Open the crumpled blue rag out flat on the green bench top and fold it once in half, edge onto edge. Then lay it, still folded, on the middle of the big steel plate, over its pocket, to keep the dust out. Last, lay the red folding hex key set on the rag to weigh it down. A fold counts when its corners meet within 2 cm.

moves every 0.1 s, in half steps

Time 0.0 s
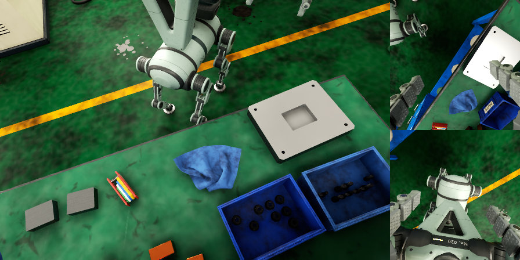C562 R434613440500600500410500544116e367569491 L542598383500600500590500456116e486560443

L500500500500500500460
L498502498500502500460
L493504495498506498460
L489506489496514498500
L482508484496520496460
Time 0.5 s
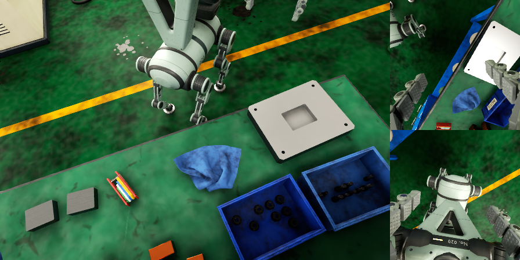C562 R434613440500600500410500544116e367569491 L540599381501600498586498449099e485560443

L478512478493526495460
L473516475491530495460
L471516475491532495460e484498518
L471516473491534493460e486496520
L471516473489534493460
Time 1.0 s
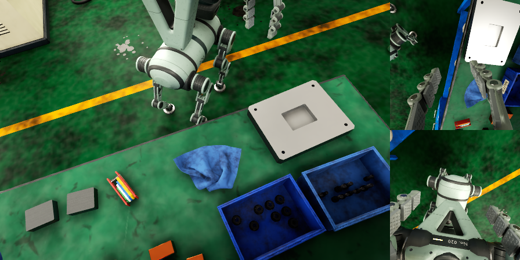C562 R434613440500600500410500544116e367569491 L532604374505599489566489426051e480560447

L471516473489534495500
L473516473491534495500
L473516473491534495500
L471516473491534495500
L471516475489534493500e498496516
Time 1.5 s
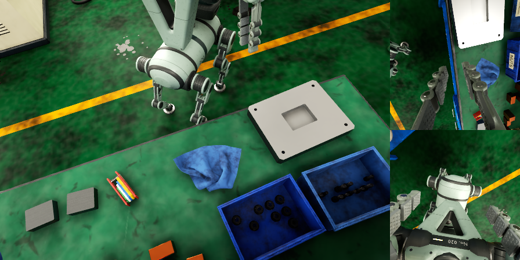C562 R434613440500600500410500544116e367569491 L524608366505598479538479410029e477560450

L473516473491534493500e500496516
L473516473491532495500e503496508
L471518471494532497500e498500500
L473518473498534496500e491508487
L473516471501534494500e494510479
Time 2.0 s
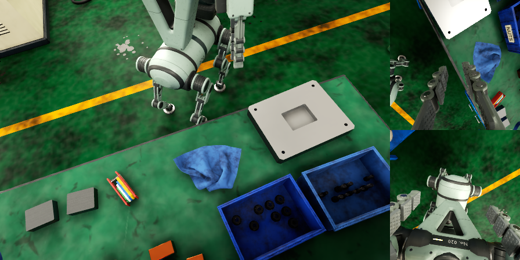C562 R434613440500600500410500544116e367569491 L517613358503596473506473404029e476560450

L473516471503534494500e504506478
L473516471506534495500e505508471
L473518471508534495500e498516464
L471518469508534495500e498518464
L471518469506534495500
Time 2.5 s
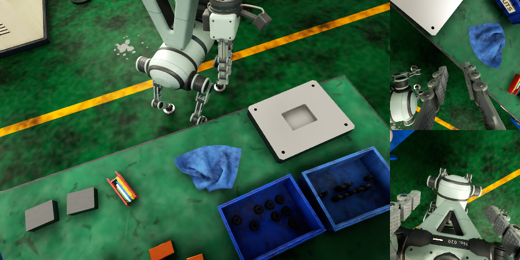C562 R434613440500600500410500544116e367569491 L509618350500598479473480406029e476563442

L473516469506534495500
L473516469508534495500e496522460
L471518469508534495500e492524459
L471518469506534495500e503520466
L471516471506534495500e505522465
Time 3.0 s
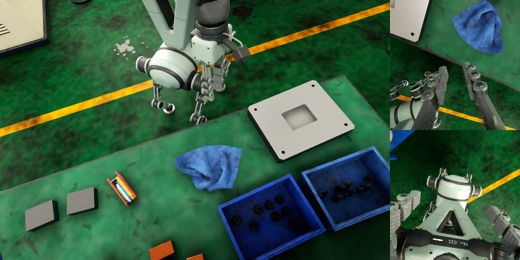C562 R434613440500600500410500544116e367569491 L501622341499599486443488419029e477569431

L473516471506534495500e496528462
L471518469506534495500e494528464
L471518469504534496500e497526468
L471518471500534496500e491526473
L471518471498534496500e490524479
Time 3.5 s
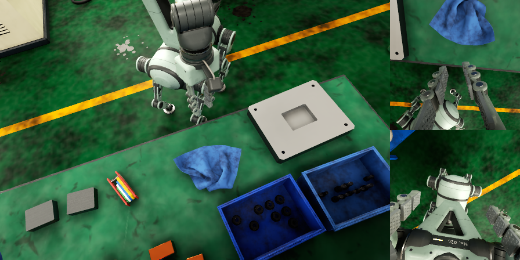C562 R434613440500600500410500544116e367569491 L493627333500600490419494442029e475577422

L471516471496536496500e490522483
L471516471494536499500e486522483
L471518471494534497500
L471518471494534497500
L471516471496534498500
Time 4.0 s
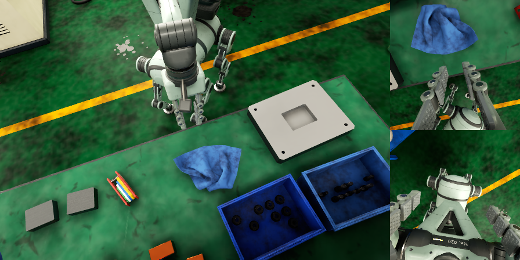C562 R434613440500600500410500544116e367569491 L485632324499599486404495473029e473582417

L473516471496534498500e494526481
L473518471494536497500
L469518471494536497500
L471516471494534497500
L473518471496534498500
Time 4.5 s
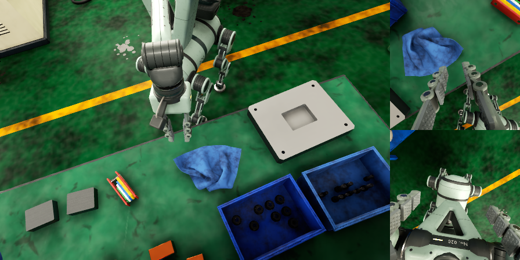C562 R434613440500600500410500544116e367569491 L477637316497598482400498507029e473589412

L475516472496532498500e502528478
L477514476496528498500e498528482
L480512482496522498500e503518488
L489508487496514498500
L495504492
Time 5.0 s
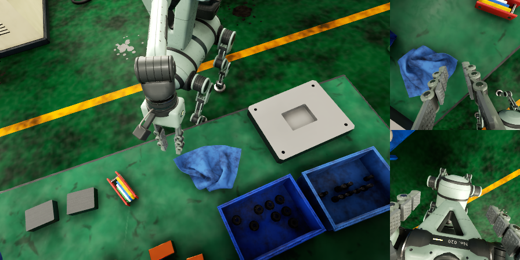C562 R434613440500600500410500544116e367569491 L472640311495598480404500527029e474595407

L498500498500502500500
hold
L500500500
L500500500500500500503
L500506498
L500514496
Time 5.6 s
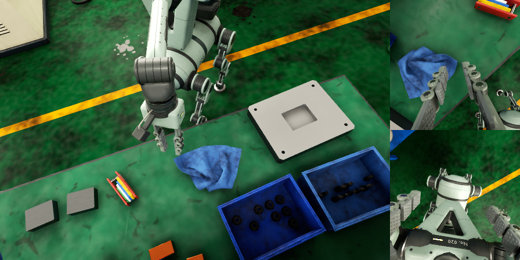C562 R434613440500600500410500544116e367569491 L472641310495598480404500528029e474595406

L497530492502500500500
L497546486504500500500
L498558482504500500500
L498562484504500500500
L497554488504500500500
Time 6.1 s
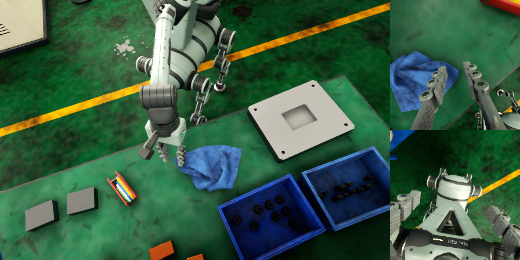C562 R434613440500600500410500544116e367569491 L471655307495599484404500528032e475603402

L499540492
L500526496
L500516500
L500508500
hold
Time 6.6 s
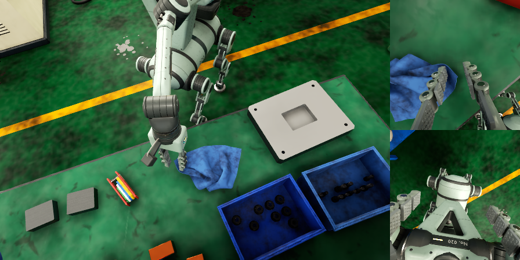C562 R434613440500600500410500544116e367569491 L471661306495599485404500528032e475606400

hold
L500500500500500500467
hold
L500500500
hold
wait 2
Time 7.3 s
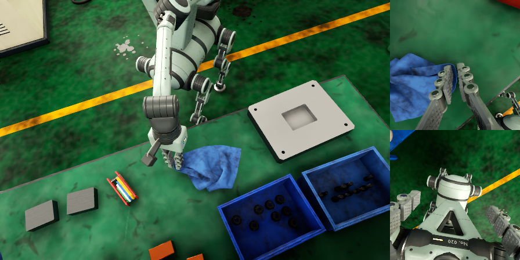C562 R434613440500600500410500544116e367569491 L471661306495599485404499528004e475606400

hold
hold
hold
hold
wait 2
L500492504500500498500
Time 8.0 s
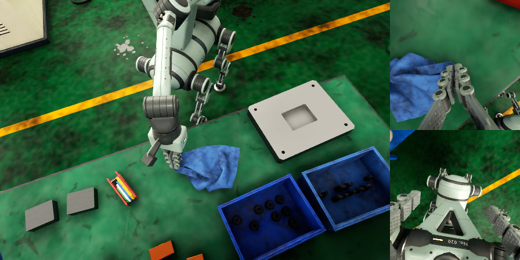C562 R434613440500600500410500544116e367569491 L471661306495599485404499528001e475606400

L499482508
L495468513
L494458517498500498500
L490448521
L486442524
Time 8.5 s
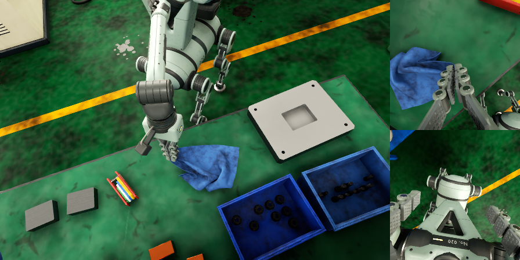C562 R434613440500600500410500544116e367569491 L470651310496598483404501528001e472600405

L486446522
L486456518
L487470513
L491480507
L496492502
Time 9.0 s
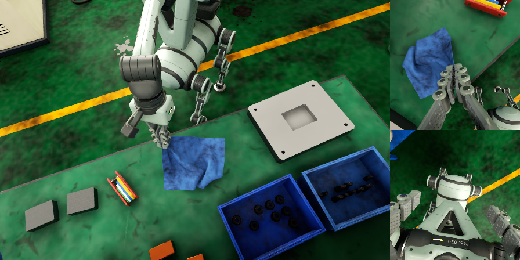C562 R434613440500600500410500544116e367569491 L466640314496599483404501528001e470596408

hold
hold
L500500500
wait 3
L494504503
L486510503
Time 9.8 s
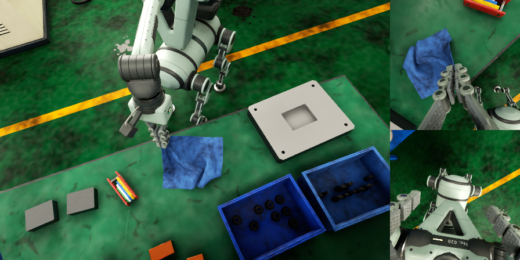C562 R434613440500600500410500544116e367569491 L466640314496599484404501528001e470596408

L477518506502500500500
L469528509504500500500
L461536510504502500500
L457542510504502500500
L459546508504500500500
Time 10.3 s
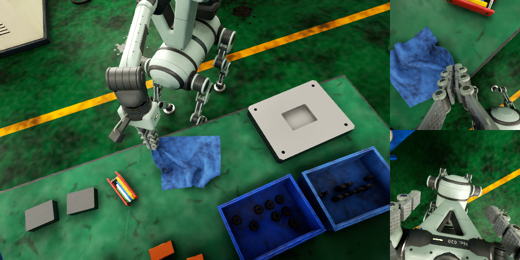C562 R434613440500600500410500544116e367569491 L456650317497599487404500529001e464599409

L464548504
L468544503502500502500
L472542503
L480536500502500500500
L486530501
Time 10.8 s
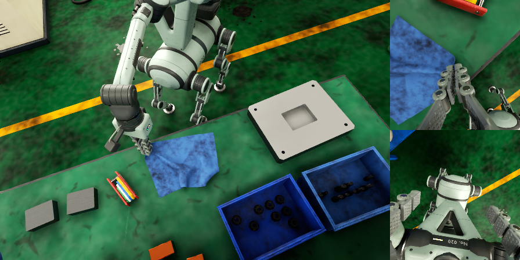C562 R434613440500600500410500544116e367569491 L448661317497599489404500528001e460605409

L492520501502500500500
L496512500
hold
L500502500
hold
L500500500
L500500500500500500523
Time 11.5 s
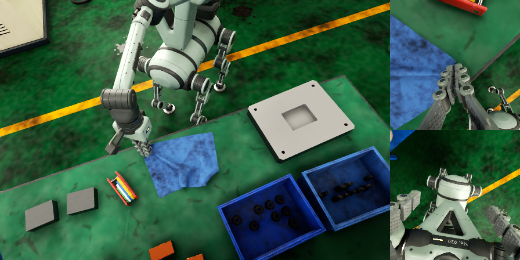C562 R434613440500600500410500544116e367569491 L447664317496599490404499528001e460607408

hold
hold
hold
hold
hold
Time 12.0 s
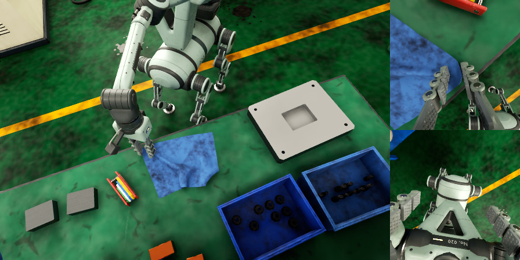C562 R434613440500600500410500544116e367569491 L447664317496599490404499528024e460607408

hold
hold
L502488500
L506476497
L514464495500496500500
L521458492500492502500
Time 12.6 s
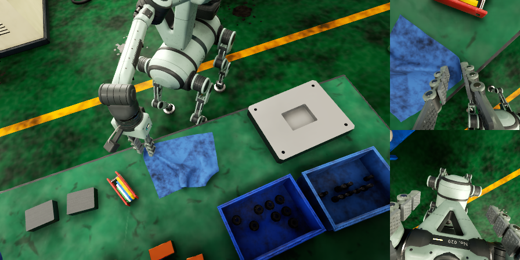C562 R434613440500600500410500544116e367569491 L449658317497599490404499526024e462606407

L531460491498484502500
L537468488498478502500
L541480486496472504500
L545492483496468504500
L545496485496466504500
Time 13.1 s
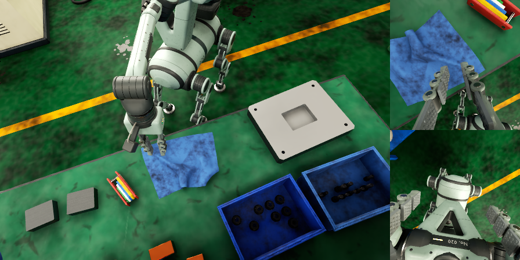C562 R434613440500600500410500544116e367569491 L460652313496599486400496502024e467603406

L545496485496464504500
L543496486496464504500
L543496486498466504500
L543496486498466504500
L543496486496466504500
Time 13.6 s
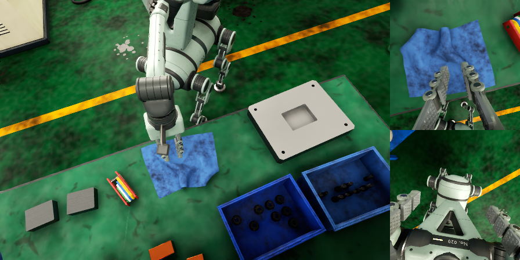C562 R434613440500600500410500544116e367569491 L473651309497598483406491468024e471602404

L541496486494468499500
L539496486493468495500
L535498486493468491500
L533498489490470485500
L531498489490472483500
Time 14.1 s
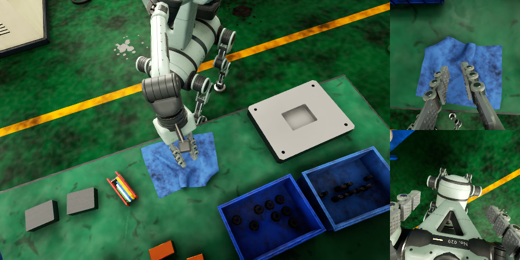C562 R434613440500600500410500544116e367569491 L482650306509597477417494444024e470603404

L529496489490472483500
L527498489490474485500
L521500492493478487500
L515500492495484490500
L512498495497490492500
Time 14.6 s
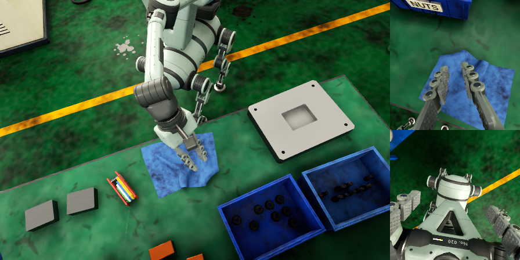C562 R434613440500600500410500544116e367569491 L489649303528593474432500427024e468607403

hold
L502500500
hold
hold
L502506500500500502500
L502516500502498504500
